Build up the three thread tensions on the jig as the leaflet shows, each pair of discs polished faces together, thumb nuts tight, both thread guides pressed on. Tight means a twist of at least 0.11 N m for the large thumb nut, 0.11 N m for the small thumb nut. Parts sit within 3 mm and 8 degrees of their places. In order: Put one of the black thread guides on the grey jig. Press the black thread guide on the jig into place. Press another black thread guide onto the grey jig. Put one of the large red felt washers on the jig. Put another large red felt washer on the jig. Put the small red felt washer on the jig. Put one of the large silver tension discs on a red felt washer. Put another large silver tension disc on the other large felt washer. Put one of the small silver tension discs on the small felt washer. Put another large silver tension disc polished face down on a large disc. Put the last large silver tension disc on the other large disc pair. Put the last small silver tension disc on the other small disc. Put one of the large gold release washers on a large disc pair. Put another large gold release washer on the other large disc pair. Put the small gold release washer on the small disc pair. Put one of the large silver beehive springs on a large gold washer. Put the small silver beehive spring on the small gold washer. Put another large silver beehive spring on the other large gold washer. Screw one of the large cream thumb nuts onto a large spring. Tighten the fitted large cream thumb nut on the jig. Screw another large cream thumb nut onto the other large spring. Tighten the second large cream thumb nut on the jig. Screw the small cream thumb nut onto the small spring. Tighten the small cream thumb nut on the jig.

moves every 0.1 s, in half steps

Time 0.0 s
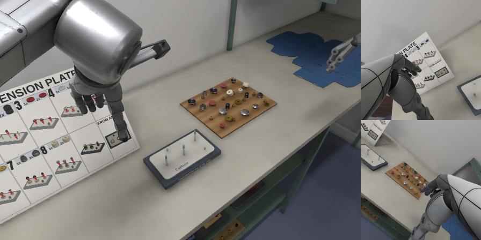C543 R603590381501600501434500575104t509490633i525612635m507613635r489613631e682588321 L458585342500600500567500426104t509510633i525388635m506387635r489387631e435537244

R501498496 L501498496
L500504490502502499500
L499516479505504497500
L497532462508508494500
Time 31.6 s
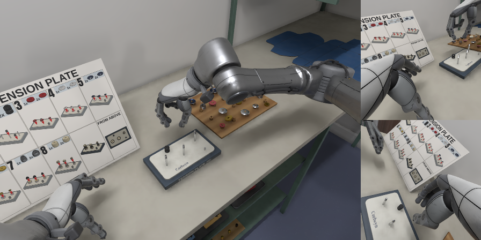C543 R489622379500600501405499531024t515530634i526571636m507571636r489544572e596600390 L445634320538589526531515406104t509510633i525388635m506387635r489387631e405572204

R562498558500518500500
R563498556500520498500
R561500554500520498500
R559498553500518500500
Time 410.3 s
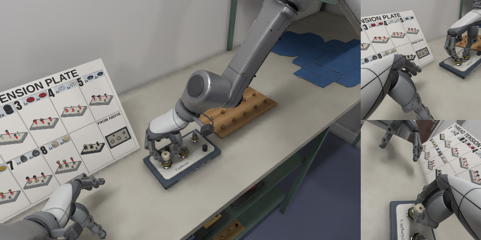C543 R481634357500600501400500504017t516533634i526565636m507568635r489546560e566524382 L445634320538589526531515406104t509510633i525388635m506387635r489387631e405571204

R504498501500552500500t500507498e486504497
R504498501500552500500t500508498e487514503
R504498499502552500500t500507498e484522507
R504498499502554500500t500507498e482530508
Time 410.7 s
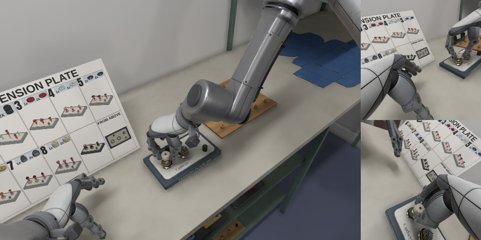C543 R481634358500600501409500541017t516533634i526565636m507568635r489546560e564526382 L445634320538589526531515406104t509510633i525388635m506387635r489387631e405572204

R504498499502554500500t500507498
R504496499500552500500t499507498
R504496499500552500500t499507499
R504498499502554499500t499507499
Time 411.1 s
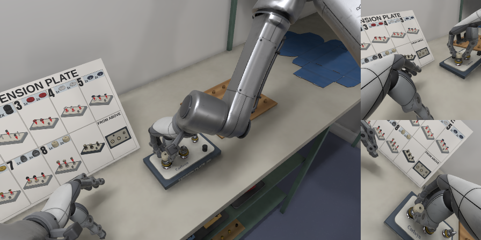C543 R481634358500600500431500572017t516533634i526566636m507568635r489546560e558528381 L445634320538589526531515406104t509510633i525388635m506387635r489387631e405572204

R504498499502554499500t499507498
R504498499500554500500t499506498
R504498501500554500500t499506498e449494473
R504498501500552500500t499506498
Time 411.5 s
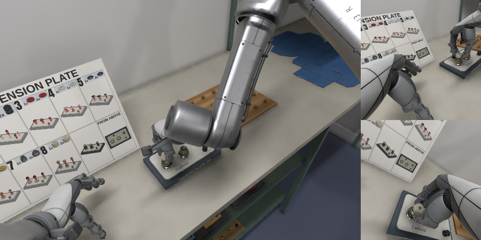C543 R482634358500600500463500593017t516533634i526566636m506567635r489546560e548527377 L445634320538589526531515406104t509510633i525388635m506387635r489387631e405572204

R504498499502552499500t499507498
R504498499500550498500t499507498e453498472
R502498499500540498500t499507498
R502498499500526500500t499507498
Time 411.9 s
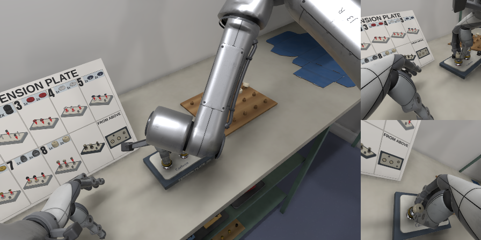C543 R482634358501600500494500600017t516533634i526566636m506566635r489546560e539526372 L445634320538589526531515406104t509510633i525388635m506387635r489387631e405571204

Rt499507498i498494498
Rt499507498
R504498499500500500500t499507498
Rt499507498
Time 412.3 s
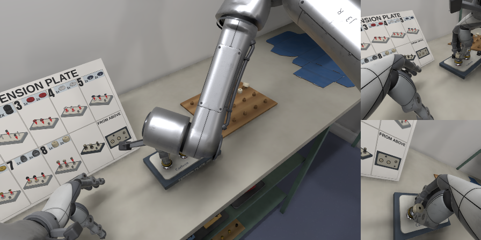C543 R482634358501600501497499600017t516533634i526566636m506566635r489546560e538527371 L445634320538589526531515406104t509510633i525388635m506387635r489387631e405571204

Rt500504499i499496499m500498499
Rt500501500i500499500m500499500
Rt500499500i500501500m500501500
R502500499
Rt500499500i499501500m500501500
Rt500499500m500502500
Rt499496500i500503500m500505500
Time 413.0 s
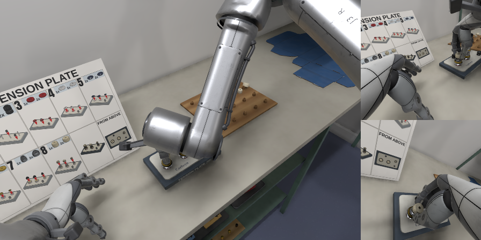C543 R482634358501600501497499600021t515531634i526569636m506568635r489546560e538527371 L445634320538589526531515406104t509510633i525388635m506387635r489387631e405571204

Rt499493500i500510499m500508500r500498504
Rt499495500i499510498m500507500r500499506
Ri499506499r500499506
Ri500501500r500499506
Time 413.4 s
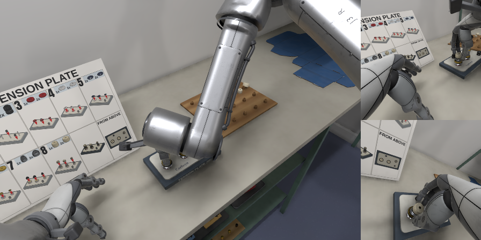C543 R482634358501600500497500600035t514525634i525578635m506575635r489545565e538527371 L445634320538589526531515406104t509510633i525388635m506387635r489387631e405572204

Ri500498501r500499505
R502498500500494500500r500499504
R502498500500476500500
R504498501500456500500r500500501
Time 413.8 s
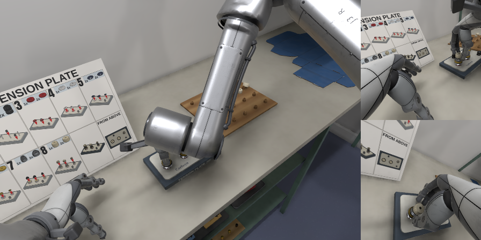C543 R481634358501600501490500600035t514525634i525576636m506576635r489544571e539527372 L445634320538589526531515406104t509510633i525388635m506387635r489387631e405571204

R504498501500434500500e552502531
R504498501500420502500
R502498499498414501500e579510541
R504498499498414501500
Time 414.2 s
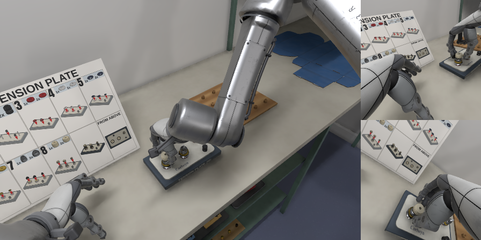C543 R481634358501600501442500581035t514525634i525576636m506576635r489544571e551528379 L445634320538589526531515406104t509510633i525388635m506387635r489387631e405572204

R504498499500414502500e580512535
R504498501498414501500e580522533
R502498500498414501500e577528531
R501498502498414501500
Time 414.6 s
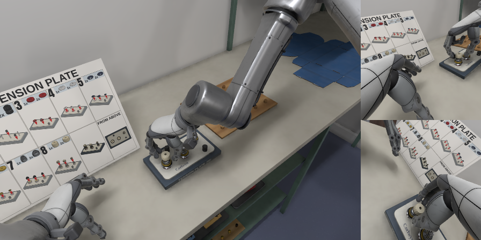C543 R481634358501600502406501533035t514525634i525576636m506576635r489544571e567531385 L445634320538589526531515406104t509510633i525388635m506387635r489387631e405572204

R502496500498414501500
R502496499498416501500
R500496500498416501500
R500496500498414501500
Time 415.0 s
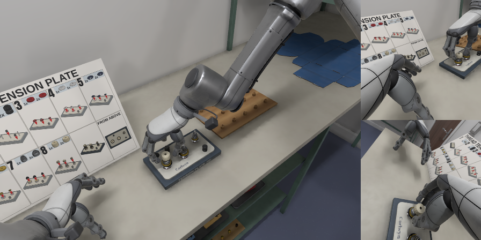C543 R481634357500600502404500473035t514525634i525576636m506576635r489544571e570528385 L445634320537589526531515406104t509510633i525388635m506387635r489387631e405572204

R500496500498414501500e451486482
R502496500498414500500e449504490
R504496501500414498500e452528501
R504498499500414498500e458552511
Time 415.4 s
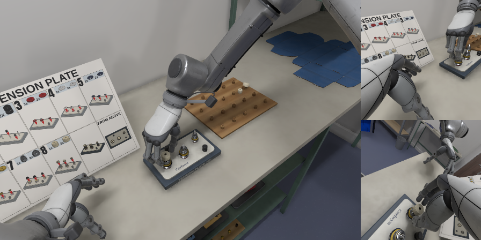C543 R481634357498600501437500422035t514525634i525576636m506576635r489544571e561528383 L445634320537589526531515406104t509510633i525388635m506387635r489387631e405571204

R504500499499416498500e461568516
R504500501499416498500
R501498502499416498500
R500498498500414498500
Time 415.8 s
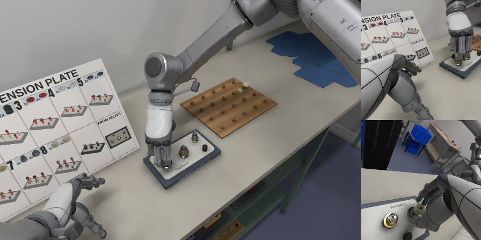C543 R482634358498600500485500401035t514525634i525576636m506576635r489544571e552538384 L445634320537589526531515406104t509510633i525388635m506387635r489387631e405571204

R500498498500414498500
R500498498500420498500
R500498498500438498500
R500498498500460498500
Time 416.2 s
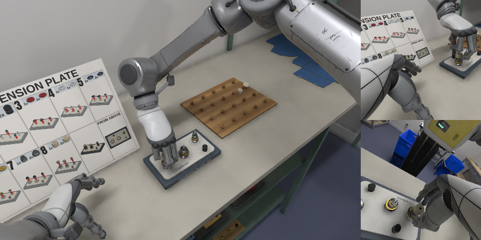C543 R482634357498600499545500411035t514525634i525576636m506576635r489544571e540541379 L445634320538589526531515406104t509510633i525388635m506387635r489387631e405571204

R502498499500480498500
hold
hold
Rt500502500i500497500m500498500
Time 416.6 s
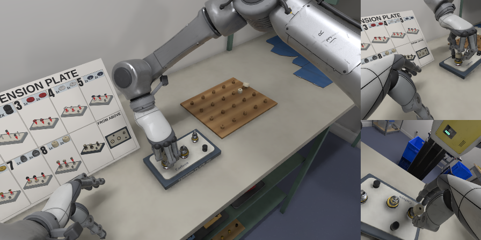C543 R482634357499600499553500415035t514525634i525576636m506576635r489544571e538541378 L445634320538589526531515406104t509510633i525388635m506387635r489387631e405571204

Rt501504500i500495500m500496500
Ri500494500m500496500
Rt501504500i500494500m500496500
Rt501503500i500494500m500496500
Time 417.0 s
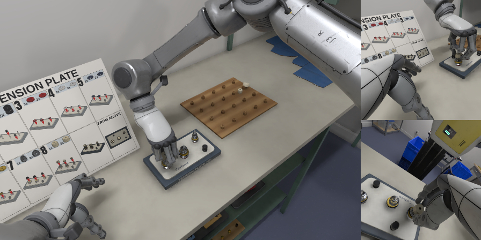C543 R482634357499600499553500415024t515530634i525569636m506571635r489544571e538541377 L445634320538589526531515406104t509510633i525388635m506387635r489387631e405571204

Rt500503500i500494499m500496500
Rt500503500i500494499m500496500
Rt500501500i500499499m500496500
Rt500499500m500496500
Rm500495500
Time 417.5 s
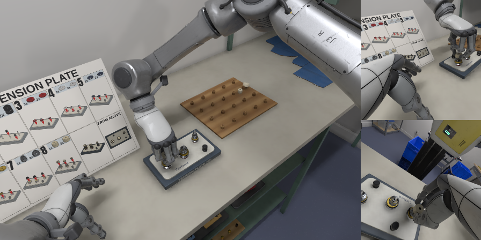C543 R482634357499600499553500415020t515530634i526567635m506566635r489544571e538541377 L445634320538589526531515406104t509510633i525388635m506387635r489387631e405571204

R502500500500504500500t500505499i499497499m500499499
R502500500500516500500t501510498i499495499m500497498r500500498
R502500500500530500500t501515496i499492498m500495497r500500497
R502498499500542502500t501510498i499494499m500495498r500500497
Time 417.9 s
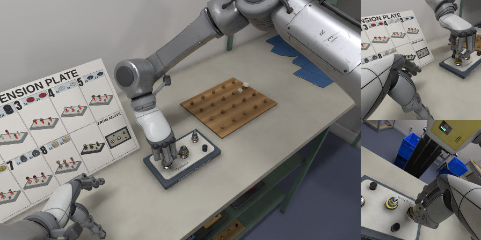C543 R481634357500600499543499410018t516532634i526566635m507566635r489544569e540541379 L445634320538589526531515406104t509510633i525388635m506387635r489387631e405571204

R504498499500550502500t500509498r500500497
R504498499500552502500t500511497i499493498m500495498r500500497
R504500501500554500500t501513497m500495498r500500497
R504500501500554500500t501514496m500494498r500501497
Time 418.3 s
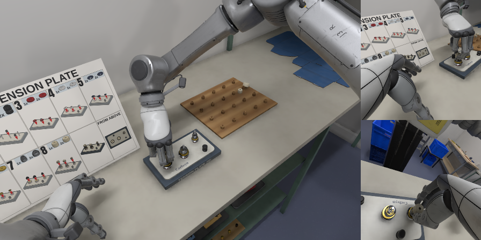C543 R481634357499600500508500400017t515532634i526565635m507566635r489544566e548540383 L445634320538589526531515406104t509510633i525388635m506387635r489387631e405571204

R504498501500554502500t501514496i498494498r500501497
R504498499500554502500t501514496r500501497e540488512
R504498499500554502500t501514496r500501497
R502498500500554502500t501513496
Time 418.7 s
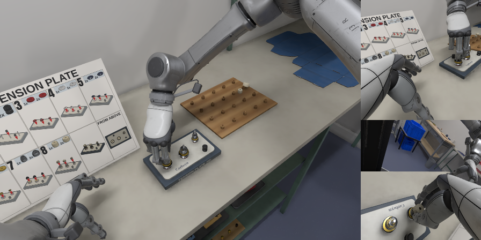C543 R481634357499600500470500405017t516532634i526565635m507566635r489545562e557537385 L445634320538589526531515406104t509510633i525388635m506387635r489387631e405571204

R502500500500554502500t501512497i499496499r500501498
R502500500500554502500t501512497i499495499m499492497r500501499
R502500500500554500500t501512496
R502500500500554500500t501513496
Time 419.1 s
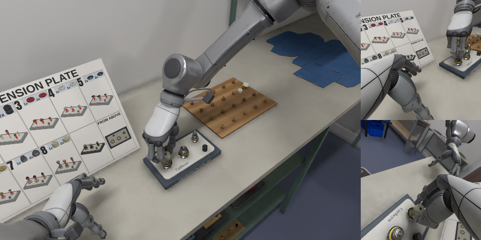C543 R481634357500600500437500423016t516533634i526564635m507567636r489546560e565534386 L445634320538589526531515406104t509510633i525388635m506387635r489387631e405572204

R502498500501554502500t501512496
R502498500501554502500t501512497
R502500500500554500500t501512497
R502498500500554500500t501512497
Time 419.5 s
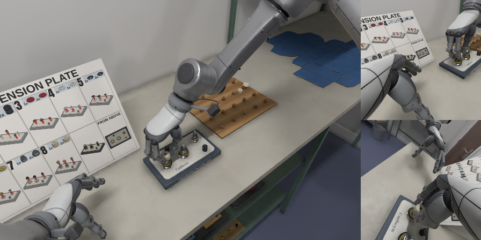C543 R481634357500600500412500452016t516533634i526564635m507567636r489546560e569530385 L445634320538589526531515406104t509510633i525388635m506387635r489387631e405572204

R502498500502554500500t501512497
R501498502502556500500t501513496
R501500504502556500500t501513497i499495499m499489496
R501498506501554502500t500512497i499495498
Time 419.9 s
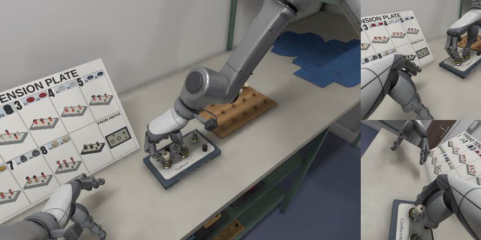C543 R481634357500600501401500489016t516534634i526563635m507568636r489546560e567525383 L445634319538589526531515406104t509510633i525388635m506387635r489387631e405572204

R501498504501554502500t500512497e481492491
R501500502502554500500t500513497e484502496
R504500501502554500500t501513496e485514503
R504500501500554500500t501514496m500492496e486524509
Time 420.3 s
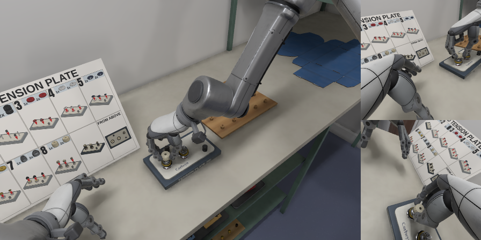C543 R481634357500600501404499528015t516533634i527563635m506566636r489546560e565525382 L445634320538589526531515406104t509510633i525388635m506387635r489387631e405572204

R504500501500554500500t501514496e483532512
R504500501502554499500t501514496e472526504
R504500501502554499500t501513496m500491496
R505500503502554500500t500513496m500490496
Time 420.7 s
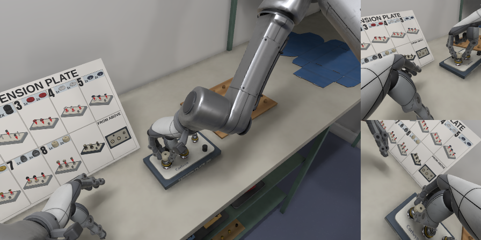C543 R481634357500600500421500561015t516534634i527563635m506568636r489546560e560529383 L445634320538589526531515406104t509510633i525388635m506387635r489387631e405572204

R507498506502556500500t500513497m500489496e447492479
R509498506500556498500t500512497
R509498506500556498500t500511497
R507500504502554500500t500512496e445494471
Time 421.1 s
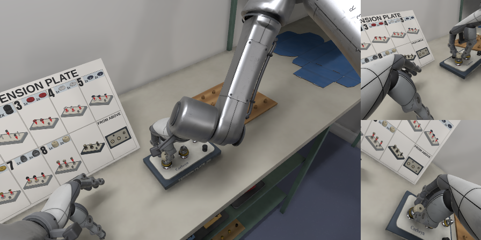C543 R481634358501600500450500587016t516534634i527564635m507567636r489546560e550528379 L445634320538589526531515406104t509510633i525388635m506387635r489387631e405572204

R506500501502554499500t500513496
R504500501500554498500t501513496i497493498m500492496
R504500501500550498500t501513497
R506500501500540500500t501514496
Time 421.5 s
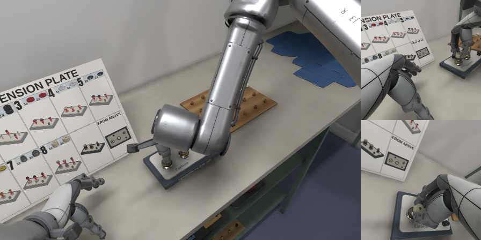C543 R481634358501600500485500599016t516533634i527564635m507566635r489546560e541527374 L445634320538589526531515406104t509510633i525388635m506387635r489387631e405572204

R506500499500528500500t501514496
Rt501514496m499492497
R502500499t501514496i498491497m499494498
Rt501514496
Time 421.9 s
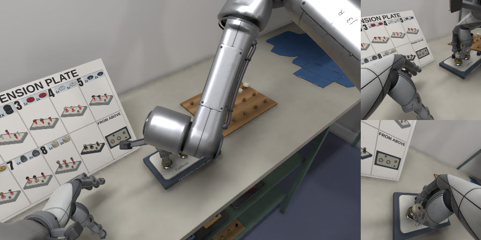C543 R482634358501600500497500600016t516533634i526566636m507565635r489546560e539528372 L445634320538589526531515406104t509510633i525388635m506387635r489387631e405572204

Rt501514496
R502500499500500500500t500509498i498494498m500497499
Rt500501500i500499500m500499500
Rt500499500i500501500m500501500
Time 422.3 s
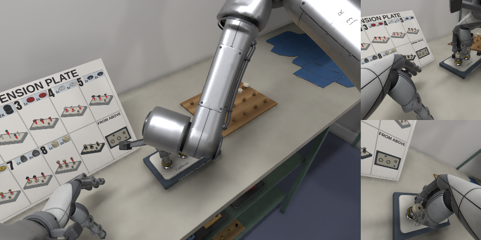C543 R482634358501600500497500600018t515532634i527567636m507565635r489546560e539527372 L445634320538589526531515406104t509510633i525388635m506387635r489387631e405572204

hold
Rt500499500i500501500m500501500
Rt500499500m500501500
Rt499496500i499504500m500504500
Rt499493500i499510499m500509500r500498504
Rm500509500r500497507
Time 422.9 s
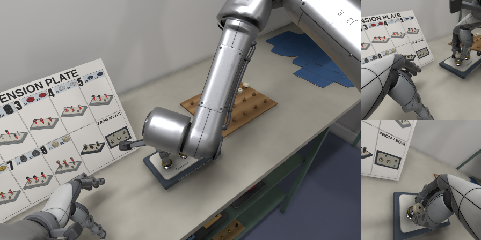C543 R482634358501600500497500600027t515528634i526572636m507570635r489546561e539528372 L445634320538589526531515406104t509510633i525388635m506387635r489387631e405572204

Rt500497500i500505500r500497507
Rr500499506
Rt500501500i500499500r500500505
R502498500500494500500e500496500
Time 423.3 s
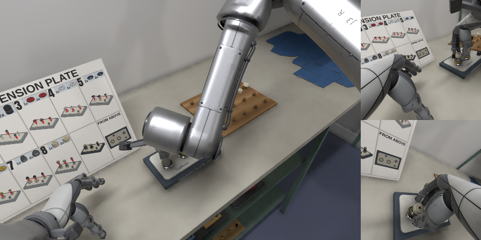C543 R482634358501600500497500600036t514525634i526577636m507576635r489543569e539528372 L445634320538589526531515406104t509510633i525388635m506387635r489387631e405572204

R502498500500476500500
R502498499500454500500
R504500501500434500500
R504498501500422502500e567508538
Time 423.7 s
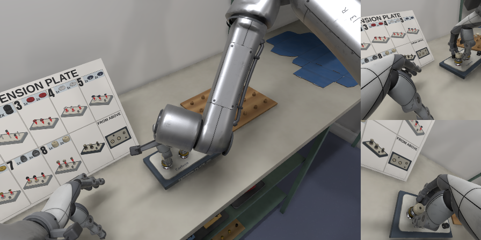C543 R481634358502600501468500595035t514525634i526576635m507576635r489543571e544527376 L445634320538589526531515406104t509510633i525388635m506387635r489387631e405571204

R504498501500416502500
R504498499500414502500e581512538
R504500499498414501500
R504500501498414501500
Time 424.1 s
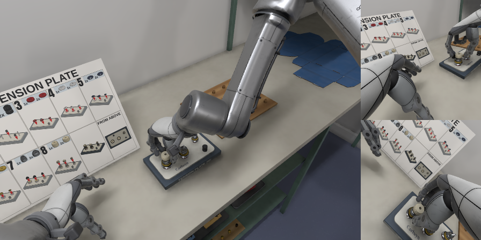C543 R481634358501600502420500560035t514525634i526576635m507576635r489543571e560529383 L445634320538589526531515406104t509510633i525388635m506387635r489387631e405572204

R504498501498414501500
R504498501498414501500e559516520
R504498501498414501500
R504498501498414501500
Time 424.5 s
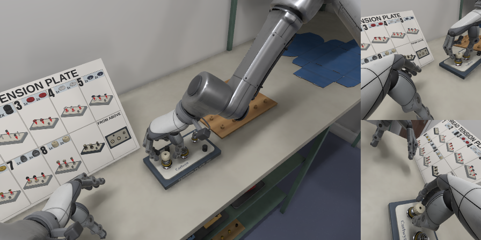C543 R481634358501600502401500511035t514525634i526576635m507576635r489543571e571531386 L445634320537589526531515406104t509510633i525388635m506387635r489387631e405571204

R502496500500416502500
R500496500500416502500
R500498500498414500500e447484479
R500498500498414500500e442502486
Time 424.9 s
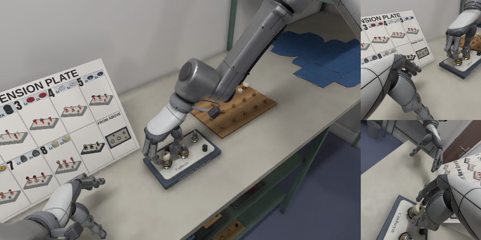C543 R481634357498600501416499445035t514525634i526576635m507576635r489543571e566526383 L445634320537589526531515406104t509510633i525388635m506387635r489387631e405572204

R502498499499414498500e449526498
R502498499499414498500e456550510
R504500501500414498500e459568515
R501500502500416498500
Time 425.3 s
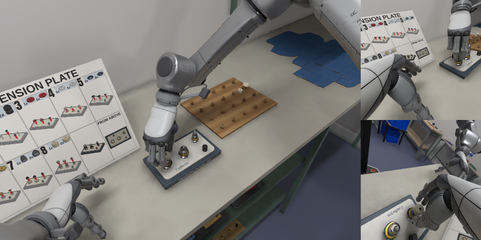C543 R481634357498600501463500407035t514525634i526576635m507576635r489543571e558534384 L445634320537589526531515406104t509510633i525388635m506387635r489387631e405571204

R502500500500416498500
R500498498499414498500
R501498496500414498500
R500500498500422498500
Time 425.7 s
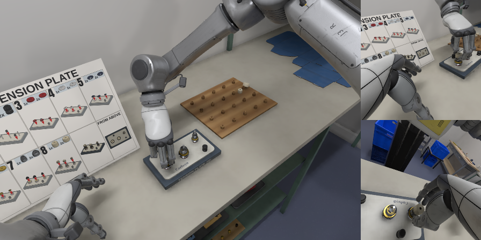C543 R482634357498600499523500403035t514525634i526576635m507576635r489543571e545539381 L445634320537589526531515406104t509510633i525388635m506387635r489387631e405571204

R502498499500438498500
R503498497500460498500
R503498497500480498500
hold
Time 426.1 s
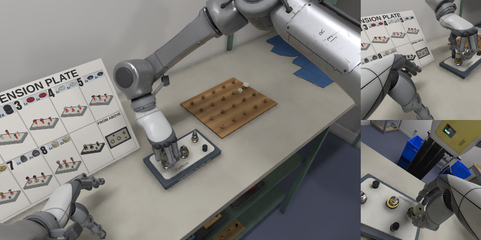C543 R482634357499600499552500415035t514525634i526576635m507576635r489543571e538541378 L445634320538589526531515406104t509510633i525388635m506387635r489387631e405571204

hold
Rt500502500i500499500m500499500
R504500501t501505500i500495500m500495500
Rt501506500
Rt501505500i500495500m500495500
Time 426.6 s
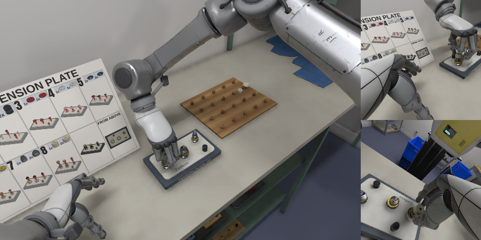C543 R482634357499600499552499415027t515529634i526572635m506573635r489543571e538541377 L445634320538589526531515406104t509510633i525388635m506387635r489387631e405571204

Rt501505500i500495500m500495500
Rt500499500i500495500m500495500
Rt500499500i500495500m500495500
Ri500495500m500495500
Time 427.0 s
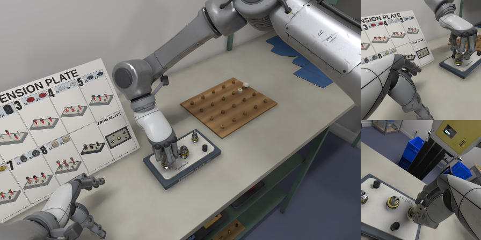C543 R482634357499600499552499415021t515530635i526567635m506568636r489543571e538541377 L445634320538589526531515406104t509510633i525388635m506387635r489387631e405571204

Ri500495500m500500499
Ri500494500
Rt501504499i499498499m500497499
R502498500500504500500t501514497i498494498m500492498r500500498
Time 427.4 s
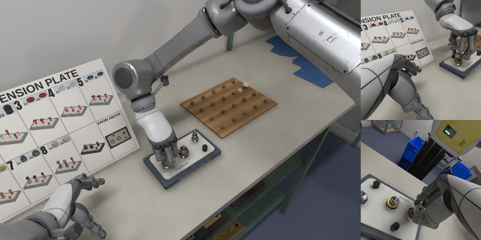C543 R482634357499600499552499415019t515530635i526563636m507567635r489543571e538541377 L445634320538589526531515406104t509510633i525388635m506387635r489387631e405571204

R502498500500510500500t502517496i498493497m500491498r500500497
R502498500502516500500t501517496i498492497m500491497r500500497
R502498499500522502500t501518494i498490496m499489495r500500497
R502498499500524502500t502521493i498489496m499488495r500500497
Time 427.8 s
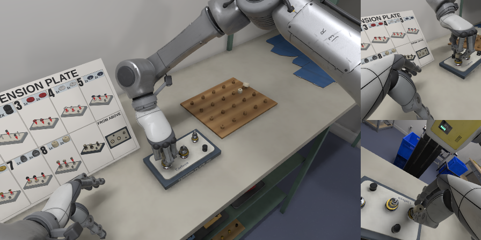C543 R482634357499600500543500410016t515532634i526563635m507566636r489543568e540541379 L445634320538589526531515406104t509510633i525388635m506387635r489387631e405571204

R502498500500524500500t502524492i498488496m499487494r500500497
R502498500500524500500t502526490i497488495m499485493r500501497
R502498500500526500500t502527490i497487495r500501497
R502498500500526502500t502527490r500501497
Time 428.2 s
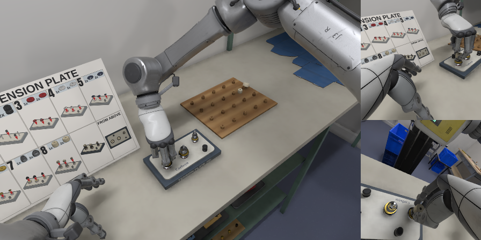C543 R482634357499600500527500404015t516533634i526563635m506565635r489544564e544540381 L445634320538589526531515406104t509510633i525388635m506387635r489387631e405571204

R500498500500526502500t502526490r500501497
R500498500500526500500t502527490
R502498499500524500500t502526490m500485493r500501498
R502496499500520500500t502526490r500502499
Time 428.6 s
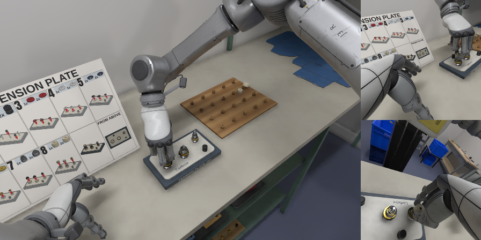C543 R482634357500600500513500401014t516533634i527562635m506565635r489545561e548540382 L445634320537589526531515406104t509510633i525388635m506387635r489387631e405571204

R502496499500516502500t502526490
R502498499500512502500t502526490
Rt501526490
Rt501527490
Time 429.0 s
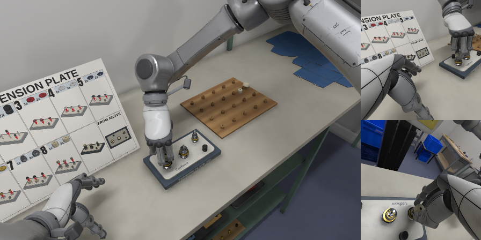C543 R482634357499600500504500400014t516533634i527562635m506565635r489547560e550540383 L445634320538589526531515406104t509510633i525388635m506387635r489387631e405571204

Rt501527490
Rt501523492i497490496m500487494
Rt500510498i498496499m500494498
Rt500499500i500501500m499500500
Rm500501500
Ri500501500
